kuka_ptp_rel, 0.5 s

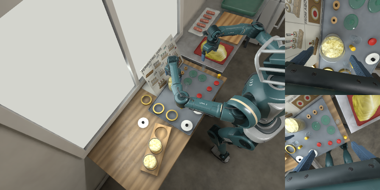R joints 95 13 -73 82 -88 109 -110, 470 -18 312, 0 0 -100, 0 -100 0, 110. L joints 84 32 -83 67 -96 91 -43, 580 220 157, 0 0 -100, -98 -21 0, 110. Torso joints 395. Base. Camera -50 750 1400, 47 -18 -87, -60 -78 -16

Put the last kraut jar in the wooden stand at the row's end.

L: PTP_REL {A1 -2.61, A2 -0.30, A3 -0.78, A4 -0.62, A5 -1.20, A6 -2.91, A7 -0.23}
